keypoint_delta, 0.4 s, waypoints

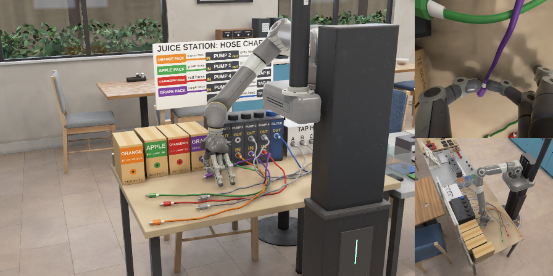R 6 693 1761, -8 99 -10, 53 -4 -85, 7, tips 0 -17 157, 30 103 173, 0 13 159, -30 106 171. Base. Camera 1508, -1 29 96, 100 2 0

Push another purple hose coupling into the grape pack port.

R502466499500500497489501508t500514492i500492504m500477486r500501499 B500500500
